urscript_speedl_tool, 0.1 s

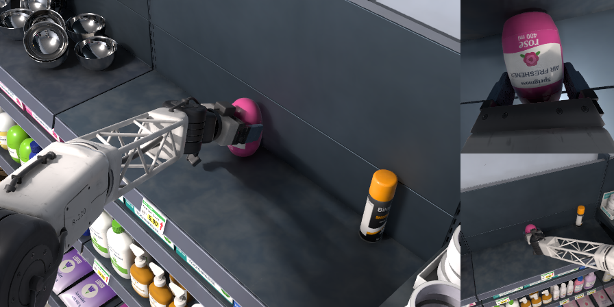R 43 866 1059, 67 43 61, -68 0 74, 83. Camera 956, 1 67 74, 100 -2 0

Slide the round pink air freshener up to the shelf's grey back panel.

speedl(in_tool([-0.001, -0.234, 0.004, 0.00, 0.00, 0.00]), a=5)
rq_move(46)
